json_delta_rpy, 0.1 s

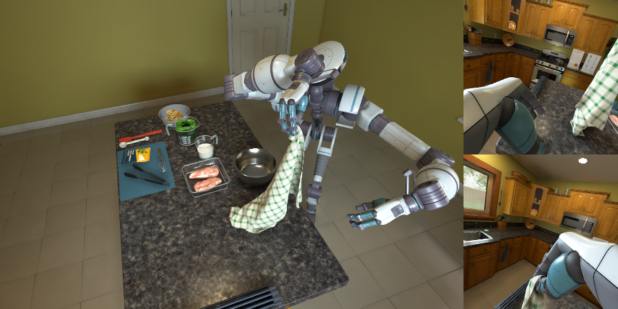R 831 63 567, 45 19 -87, 86 -37 36, 0, tips 19 49 153, 30 62 155, 6 60 153. L 809 340 246, -14 -73 -67, -96 26 -9, 49, tips 22 -23 153, 30 -93 155, 6 -93 155. Camera 1636 254 1156, -67 -36 -65, -45 89 -3

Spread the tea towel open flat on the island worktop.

{"right": {"position": {"x": -2.8, "y": 18.9, "z": -6.4}, "rotation": {"roll": 0.0, "pitch": 0.3, "yaw": 1.3}}, "left": {"position": {"x": -3.4, "y": 0.3, "z": -14.8}, "rotation": {"roll": -0.8, "pitch": 0.8, "yaw": 3.4}}}
